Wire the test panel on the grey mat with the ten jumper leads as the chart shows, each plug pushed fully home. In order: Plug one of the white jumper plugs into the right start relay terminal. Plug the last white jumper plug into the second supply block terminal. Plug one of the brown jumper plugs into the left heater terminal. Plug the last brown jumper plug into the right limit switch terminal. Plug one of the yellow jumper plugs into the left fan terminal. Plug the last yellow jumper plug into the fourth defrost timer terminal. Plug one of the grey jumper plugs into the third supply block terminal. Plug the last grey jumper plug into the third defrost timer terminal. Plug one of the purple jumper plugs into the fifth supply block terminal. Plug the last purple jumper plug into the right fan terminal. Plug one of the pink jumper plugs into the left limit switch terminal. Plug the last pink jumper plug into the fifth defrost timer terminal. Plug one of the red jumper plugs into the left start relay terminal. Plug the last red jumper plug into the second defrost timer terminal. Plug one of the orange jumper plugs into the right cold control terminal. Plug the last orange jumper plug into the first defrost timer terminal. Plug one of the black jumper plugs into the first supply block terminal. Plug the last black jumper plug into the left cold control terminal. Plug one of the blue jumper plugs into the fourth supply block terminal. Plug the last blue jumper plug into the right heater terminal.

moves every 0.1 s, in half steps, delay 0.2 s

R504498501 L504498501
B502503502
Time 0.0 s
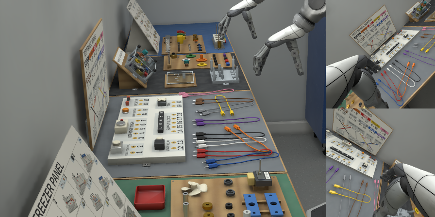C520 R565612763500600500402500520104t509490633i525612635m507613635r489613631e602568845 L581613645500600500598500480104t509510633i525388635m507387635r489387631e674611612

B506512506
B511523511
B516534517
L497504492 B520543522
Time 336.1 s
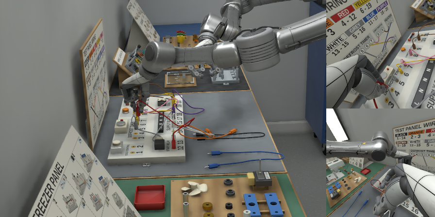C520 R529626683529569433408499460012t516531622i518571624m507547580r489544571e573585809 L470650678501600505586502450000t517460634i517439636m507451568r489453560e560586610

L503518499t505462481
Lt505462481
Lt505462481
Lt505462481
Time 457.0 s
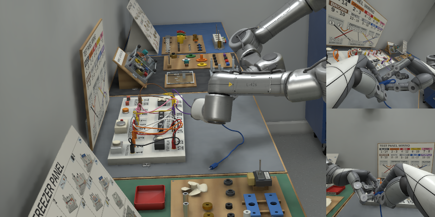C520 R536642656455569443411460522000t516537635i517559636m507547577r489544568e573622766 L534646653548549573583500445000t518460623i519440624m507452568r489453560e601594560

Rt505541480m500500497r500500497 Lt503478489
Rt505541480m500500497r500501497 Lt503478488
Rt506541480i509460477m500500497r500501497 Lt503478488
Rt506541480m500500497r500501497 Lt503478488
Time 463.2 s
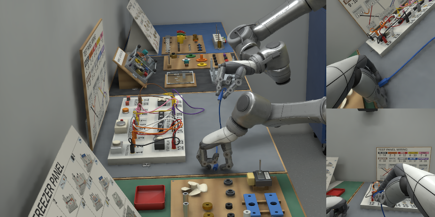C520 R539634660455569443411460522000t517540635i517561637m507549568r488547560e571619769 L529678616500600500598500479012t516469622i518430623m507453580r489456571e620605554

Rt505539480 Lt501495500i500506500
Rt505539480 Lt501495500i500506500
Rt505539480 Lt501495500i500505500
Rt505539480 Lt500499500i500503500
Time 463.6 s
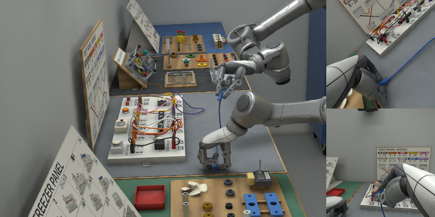C520 R539634660455569443411460522000t517540635i517561637m507549568r488547560e571619769 L529678616499600500598501479003t517463622i519435624m507453580r489456571e619605554

Rt505539480 Lt500497499i501504498
Rt505539480 Lt500495498i501506497m500500498r500500498
Rt505539480 Lt500494498i501506497m500500496r500500497
Rt505539480 Lr500500497
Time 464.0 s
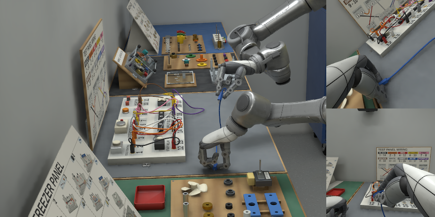C520 R539634660455569443411460522000t517540635i517561637m507549568r488547560e571619769 L529678616499600500598501479001t518462623i519436624m507453580r489456571e619605554

Rt505539480 Lm500500497r500500497
Rt505539480 Lm500500498r500499498
Rt505539480
Rt505539480
Rt505539480
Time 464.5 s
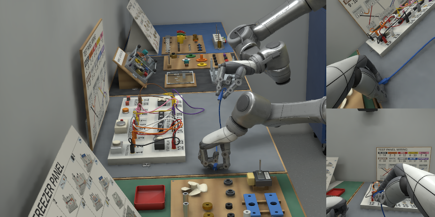C520 R539634660455569443411460522000t517540635i517561637m507549568r488547560e571619769 L529678616500600500598500479000t518461622i519437623m507453574r489455566e619605554

Rt505539480
Rt505539480
Rt505539480 L504498501t500495498
Rt505539480 L504492501t500495498
Rt505539480 L502486501t500495498m500500501r500501501
Rt505539480 L501478503t500495499i501504499
R500496504t505539480 L501472503i501505499
R495484513505498498500t505539480 L501466503505500498500t500494498i501506498
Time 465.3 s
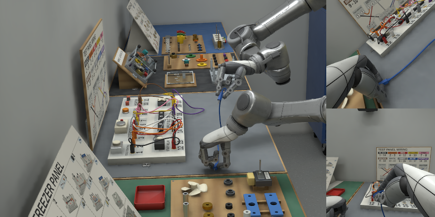C520 R539634660455569443411460522000t517540635i517561637m507549568r488547560e571619769 L530677616500600500598500479000t518460622i519438623m507453574r489456566e620604554

R483474528510496495500t505539480 L500458504512500496500t501493497i501507497e494460487
R464478550519496490500t505539480 L500446511521500495500t501491497i501508497
R445486571525494486500t505539480e479430567 L500436517526502495500t501491496i501508496m500500499r500499499
R436498583529492481500t505539480e482420575 L499432525528502494500t501490496i502509496
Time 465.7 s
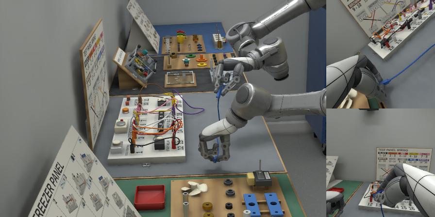C520 R537631663457572445410461519000t517540635i517561637m507549568r488547560e570616772 L530670616501600505598500479000t518460622i519438624m507453575r489456567e619598552

R432508587529494479500t505539480e489424568 L496432533531500493500t501489496i502510495
R432516587531496480500t505539480e492428559 L497438542531500493500t501488496i502511495m500500499r500500499
R434522584531496480500t505539480e494432545 L497442548531502493500t501488495
R434530582529498479500t505539480e494438532 L496450554531502493500t501487495i502512494
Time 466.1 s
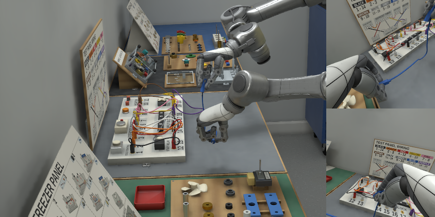C520 R524632680470586460405470508000t517540635i517561637m507549568r488547560e566600787 L529656622506597525598500478000t518460622i520438624m507453574r489455566e619588549

R437538581530500477500t505539480 L496458561531500493500t501486494i502513493m500500499r500500499
R441550576530502477500t505539480 L494464566531500493500t502485494i502514493
R447558565529502479500t505539480 L494472566531500493500t502485493i502514492
R459562551524502481500t505539480 L495482564528500494500t502484493i502515492m500500499
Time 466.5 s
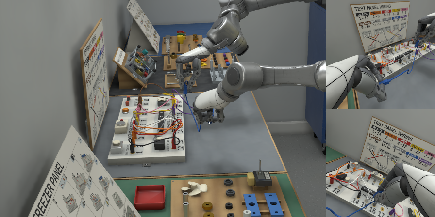C520 R510640698486597481401485501000t517540635i517561637m507549568r488547560e565587794 L528645635511588547597500477000t518459622i520438624m507453573r489455565e615585550

R474560535518502488500t505539480e492504477 L497492557524500494500t502483492i502516491r500499499
R488548519508502495500t505539480e496512483 L499500542519500496500t502482492m500499499
R496536511t505539480 L501506530516500498500t502482491i503517490m500499499
R500520504t505539480 L502506516t502481491i502518490r500500499
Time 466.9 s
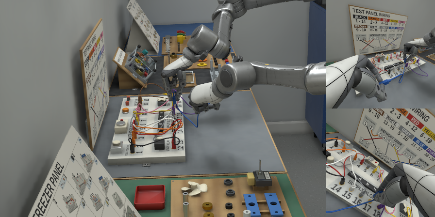C520 R500654710499600498400499500000t517540635i517561637m507549568r488547560e563585791 L526641649515576564597499477000t518459623i519438624m507453572r489455564e610591553

Rt505539480 Lt502481491i501519489m500500499
Rt505539480 L503498503t503480490r500500499
R504498501t505539480 Lt503479489i503520488m500500499
Rt505539480 Lt503478489m500500499r500500499
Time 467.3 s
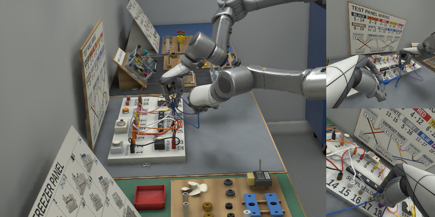C520 R499659711500600500400500501000t517540635i517561637m507549568r488547560e564588790 L526642653516571569597500477000t518459623i520439624m507452571r489455563e609594555

Rt505539480 Lt503478489
Rt505539480 Lt503477488i504521487m500500499r500499499
Rt505539480 Lt503476488i504522487
Rt505539480 Lt504475487i505522486
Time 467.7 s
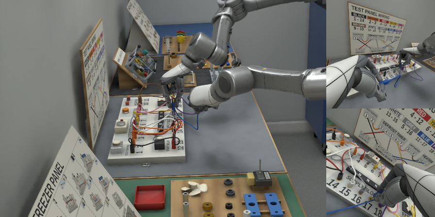C520 R500659711500600500400500501000t517540635i517561637m507549568r488547560e564588790 L526642653516571569597500477000t518459623i519439624m507452570r489455562e609594555

Rt505539480 Lt504475486i505523485m500499499r500500499
R504506501502500507500t505539480 Lt504474486
R504518501505500515500t505539480 Lt504474486
R504520500t505539480 Lt504474486m500500499
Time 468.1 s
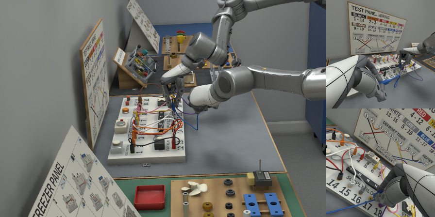C520 R500659711500600500400500501000t517540635i517561637m507549568r488547560e564588790 L526642653516571569597500477000t518459623i519439624m507452569r489454561e609594555

R504514501500500504500t505539480 Lt504474486
R503510503t505539480 Lt504474486
R503508503t505539480 Lt504474486
R502506501t505539480 Lt504474486
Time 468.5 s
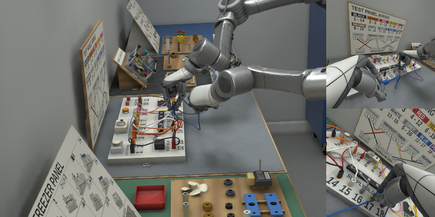C520 R500663711493600502400493501000t517540635i517561637m507549568r488547560e564592790 L526642653516571569597500477000t518459623i519439624m507451568r489454561e609594555

R502506501t505539480 Lt504474486
Rt505539480 L502498501t504474486i505523486
Rt505539480 Lt504474486
Rt505539480 Lt504474486
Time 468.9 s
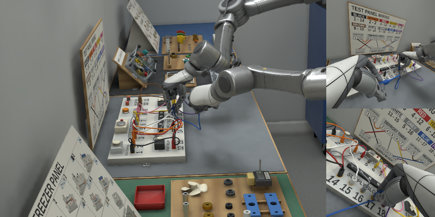C520 R500664711493600502400493501000t517540635i517561637m507549568r488547560e565593789 L526642653516571569597500477000t518459623i519439624m507451568r489454561e609594555

Rt505539480 Lt504474486
Rt505539480 Lt504474486
Rt505539480 Lt504474486
Rt505539480 Lt504474486
Rt505539480 Lt504474486
Rt505539480 Lt504474486
Rt505539480 Lt504474486
Rt505539480 Lt504474486
R503504503t505539480 Lt504474486
R503510503t505539480 Lt504474486
R504514501t505539480 Lt504474486
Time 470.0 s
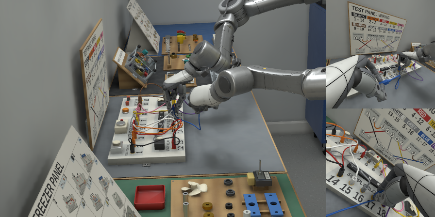C520 R500664711493600502400493501000t517540635i517561637m507549568r488547560e565593789 L526642653516571569597500477000t518459623i519439624m507451568r489454561e609594555

R504518501t505539480 Lt504474486
R501516503t505539480 Lt504474486
R503518503t505539480 Lt504474486
R503520503t505539480 Lt504474486
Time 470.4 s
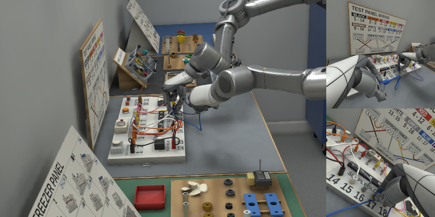C520 R500666711492600502400492501000t517540635i517561637m507549568r488547560e565595789 L526642653516571569597500477000t518459623i519439624m507451568r489454561e609594555

Rt505539480 Lt504474486
Rt505539480 Lt504474486
Rt505539480 Lt504474486
Rt505539480 Lt504474486
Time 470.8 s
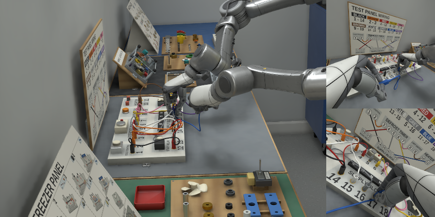C520 R500667711492600502400492501000t517540635i517561637m507549568r488547560e565596789 L526642653516571569597500477000t518459623i519439624m507451568r489454561e609594555

Rt505539480 Lt504474486
Rt505539480 Lt504474486
R501508503t502523491i504474490 Lt504475487i505522487
R501502503t500502499i500497499e497494497 Lt503476487i504521488
R502498501t500499500i499500500 L499498502t503477487i504520488
Ri499501500 L496500500t503477488
R504498501t500501500 L494500498t503478488
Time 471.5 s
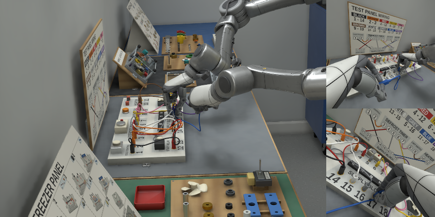C520 R500667711493600502400493501001t516538635i518562637m507549568r488547560e565595789 L526642653516571569597500477000t518459623i519439624m507451568r489454561e609594555

R504494500t500500499i500501500 L494502498t503478488i503519489
R503488493t500497499i499505499 L494504498502500501500t503478488
R501476481t499494499i499509497m500499505r500498505 L494504498504498500500t503478488
R502464473t499492499i499513498m500497505r501497507 L495504496509498499500t503478489
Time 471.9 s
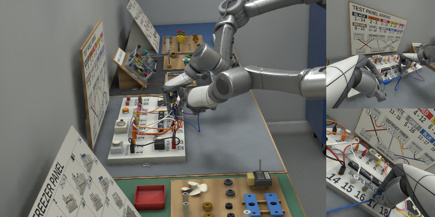C520 R500667710493600502400493501003t516536635i517563637m507549568r488547560e565594789 L524643652516571569597500477000t518459622i520439624m507451568r489454561e608594555

R501452464t499496500i499506499m500499508r501497507 L495506496511498498500t503478489
R503446465498502499500t500500501i500499500m500500505r500499506e482470474 L495506496512496496500t503478489
R506450479493508495500i500496500m500501504r500500504 L494506498514494497500t503478489
R512452485485516490500t500502500m500500502 L493506497516494498500t503478489
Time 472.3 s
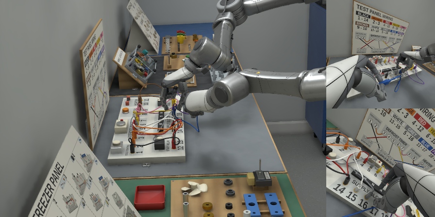C520 R500658703493600501400493501014t515529634i516573635m507546575r489543568e563591785 L522644651516565574598500479000t518459623i520439624m507451568r489454561e608594555

R521448480476524484500m500500502r500500501 L493508497516496498500
R530446467470530482500m500500502 L494508498514496497500e495514509
R535448458466532483500m500500502 L494506498512494496500e499518508
R541452449462532483500m500500502 L496506499511496498500
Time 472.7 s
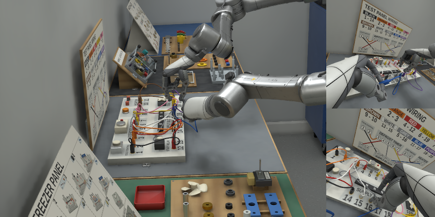C520 R503648698501599488401503516011t515532634i516570635m507547578r489544571e561587784 L520646650515556582598500482000t518459623i520439624m507451568r489454561e609596556

R544460446460532487500 L497506501511498500500
R544466440459532491500e505534487 L499502504509498499500
R545472432455530494500 L501500503503498499500
R542482428456528498500
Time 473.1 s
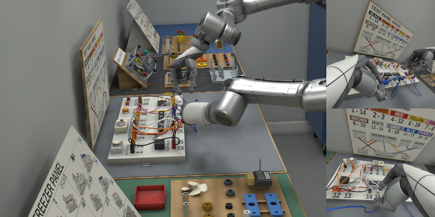C520 R512638685505591459409521536010t515532634i516570635m507547580r489544571e562590782 L519647650513548587599500485000t518459623i520439624m507451568r489454561e610601557

R539496427458524503500
R528510434466520506500 L503498503
R516520448474514505500e517554466
R508520467483508504500e513534477
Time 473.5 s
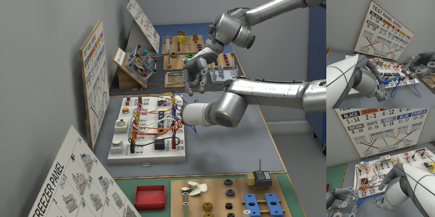C520 R520634668495574433417535544010t515532634i516570635m507547580r489544571e564603777 L519647650513548587599500485000t518459623i520439624m507451568r489454561e610602557

R503510486492504503500
hold
hold
hold
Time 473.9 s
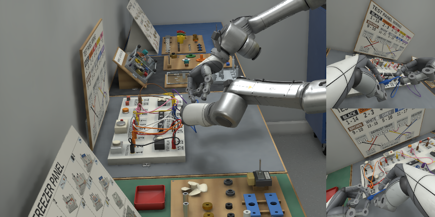C520 R521637662489567426419537545010t515532634i516570635m507547580r489544571e567611772 L519647650513548587599500485000t518459623i520439624m507451568r489454561e610602557

hold
R501506485509504505500
R501512470516508508500 Lt504478488i503518490
R500518466510508506500
R498522471
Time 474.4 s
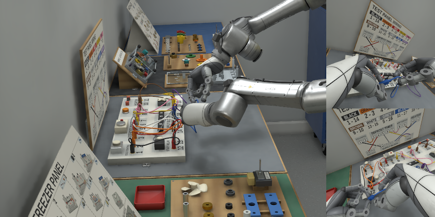C520 R520639660486569429419533548010t515532634i516570635m507547580r489544571e567611769 L519647650513548587599500485000t518459623i520439624m507451568r489454561e610602557

R498518482
R499510491500500500500
R501504496
hold
